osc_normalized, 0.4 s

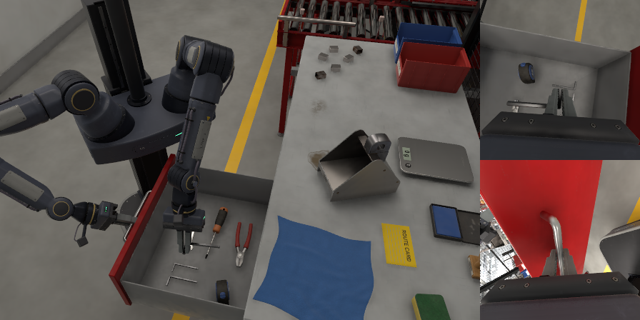R 348 -200 125, 31 78 -54, -40 -41 -82, 12. L 542 -110 165, 33 -27 -90, -63 -77 0, 8. Camera 1089 -251 1101, -59 36 -72, 53 85 -1

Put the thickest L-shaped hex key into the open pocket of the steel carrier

[0.392, 0.387, -0.001, 0.000, 0.000, 0.001, 1.00, 0.029, 0.474, 0.376, -0.001, -0.002, 0.135, 0.99]
